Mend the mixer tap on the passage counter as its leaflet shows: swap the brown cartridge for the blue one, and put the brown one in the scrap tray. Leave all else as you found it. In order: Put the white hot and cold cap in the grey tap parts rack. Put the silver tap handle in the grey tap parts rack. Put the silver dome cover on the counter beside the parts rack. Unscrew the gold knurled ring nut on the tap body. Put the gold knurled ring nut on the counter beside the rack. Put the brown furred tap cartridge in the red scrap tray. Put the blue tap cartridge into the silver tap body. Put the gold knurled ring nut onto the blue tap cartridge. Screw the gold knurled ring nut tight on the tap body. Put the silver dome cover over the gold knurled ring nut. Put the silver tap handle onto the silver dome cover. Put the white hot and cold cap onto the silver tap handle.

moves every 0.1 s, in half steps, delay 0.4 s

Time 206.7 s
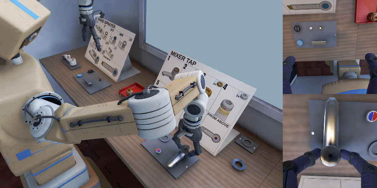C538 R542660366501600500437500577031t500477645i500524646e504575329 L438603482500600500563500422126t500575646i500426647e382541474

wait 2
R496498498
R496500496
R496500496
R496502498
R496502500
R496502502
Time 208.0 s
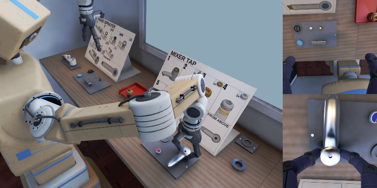C538 R542662366501600500436500577030t500477645i500524646e505577329 L438603482500600500563500422126t500575646i500426647e382541474

R498500500
hold
hold
hold
Rt500517494i500473489
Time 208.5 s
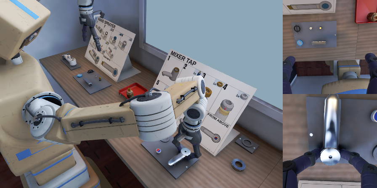C538 R542664366500600500436500577030t500477645i500524646e505577329 L438603482500600500563500422126t500575646i500426647e382541474

Rt500501500i500499500
Rt500498500i500502500
Rt500496500i500503500
R498498502t500492500i500507500
R500500504t500491500i500507500
R502498504t500494501i500505500
R502498504i500502500
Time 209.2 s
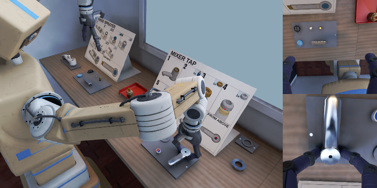C538 R542664366501600500437500577036t500475645i500527647e505577329 L438603482500600500563500422126t500575646i500426647e382541474

hold
R498496500
hold
hold
hold
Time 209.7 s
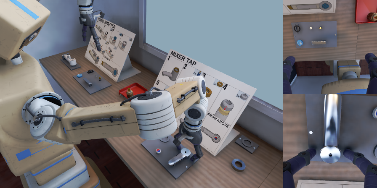C538 R543665367501600500437500577051t500466646i500533646e506578331 L438603482500600500563500422126t500575646i500426647e382541474

R496498500t500505500i500495500
hold
Rt500505500i500495500
Rt500505500i500495500
Rt500505500i500495500
Rt500505500i500495500
Rt500501500i500499500
